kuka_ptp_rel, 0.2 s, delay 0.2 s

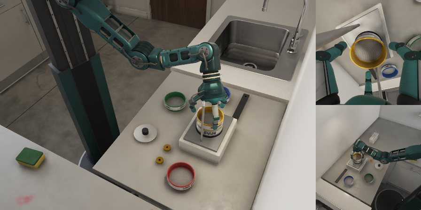R joints -26 43 70 -33 -89 -126, 602 187 155, 1 2 -100, -82 57 0, 113, tips 0 -66 153, 55 32 153, -55 32 153. Torso joints 812. Base. Camera 1045 -403 932, -56 43 -71, 66 75 -7

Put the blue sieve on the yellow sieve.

PTP_REL {A1 0.79, A2 -2.98, A3 8.85, A4 4.12, A5 -1.53, A6 -8.40}
GRIP(118.0)
SET_index({index_x 1.0, index_y 0.6, index_z -0.1})
SET_middle({middle_x -1.0, middle_y 0.6, middle_z -0.1})
